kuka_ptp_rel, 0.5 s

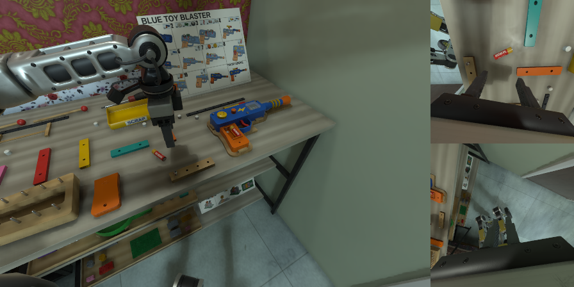R joints -6 132 34 111 -43 94 -126, 322 -269 287, 0 0 -100, -26 -97 0, 15. L joints 87 50 -82 106 -90 96 -8, 433 208 73, 0 0 -100, 91 42 0, 62. Torso joints 307. Base. Head 12 45. Camera 120 17 382, 69 15 -71, 21 -98 0

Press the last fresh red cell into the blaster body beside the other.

R: PTP_REL {A1 0.08, A2 0.25, A3 0.21, A4 -0.52, A5 0.30, A6 0.43, A7 -0.17}
L: PTP_REL {A1 0.43, A2 4.90, A3 -2.27, A4 3.69, A5 0.05, A6 -2.11, A7 18.73}
SET_torso({t1 -3.2})
